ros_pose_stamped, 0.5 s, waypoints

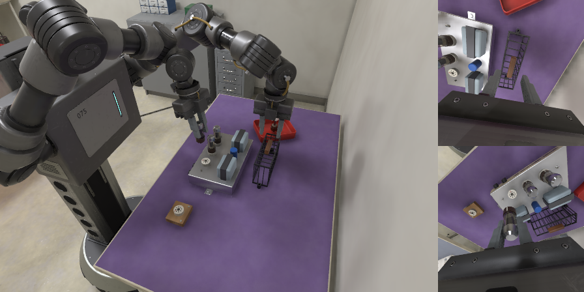R 445 62 200, 23 -8 -97, 32 95 -1, 25. L 644 160 171, 0 0 -100, 100 -3 0, 44. Camera 722 -500 700, -27 69 -67, 94 34 -3
right_pose: {position: {x: 0.4445, y: 0.0621, z: 0.2000}, orientation: {x: 0.162, y: 0.979, z: -0.023, w: 0.120}}
right_gripper: {position: 0.0249}
left_pose: {position: {x: 0.6442, y: 0.1597, z: 0.1712}, orientation: {x: 0.717, y: 0.697, z: -0.002, w: 0.001}}
left_gripper: {position: 0.0438}

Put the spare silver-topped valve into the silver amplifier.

right_pose: {position: {x: 0.4482, y: 0.0729, z: 0.1660}, orientation: {x: 0.092, y: 0.988, z: -0.010, w: 0.124}}
right_gripper: {position: 0.0000}
left_pose: {position: {x: 0.6444, y: 0.1592, z: 0.1711}, orientation: {x: 0.717, y: 0.697, z: -0.002, w: 0.001}}
